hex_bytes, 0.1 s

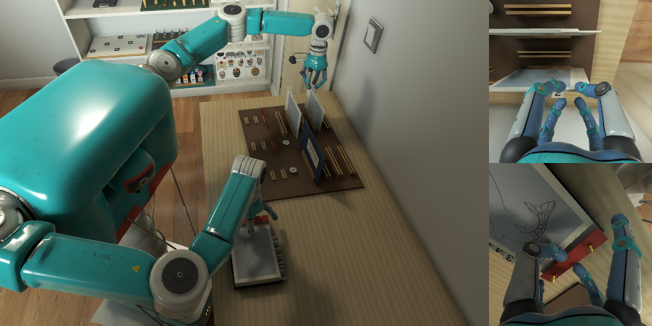R 8 751 465, 0 100 1, -14 -1 99, 17, tips 0 -16 111, 77 0 121, 0 14 112, -77 0 121. L 251 648 991, 0 100 0, -82 0 58, 22, tips 0 18 123, 18 0 123, 0 -18 123, -18 0 123. Base. Camera 1549, 0 74 67, 100 0 0

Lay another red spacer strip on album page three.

800800800800800800D6C8007E680080080080080080D80180080080080880582B800800800E338007F380080080080080080D80D80D800800800800800
